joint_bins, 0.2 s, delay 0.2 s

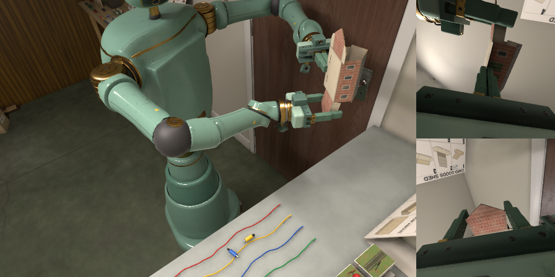R joints 91 22 -108 97 -9 -53 -50, 602 46 1204, 83 56 0, -56 83 1, 71. L joints 91 53 -91 107 26 4 60, 560 86 1297, 55 -84 -1, 84 55 0, 1. Torso joints 436. Base. Camera 726 -659 1737, -48 56 -68, 83 55 -13

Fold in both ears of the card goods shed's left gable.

128 128 128 128 128 128 128 164 128 128 128 128 128 128 128 0 128 128 128 128
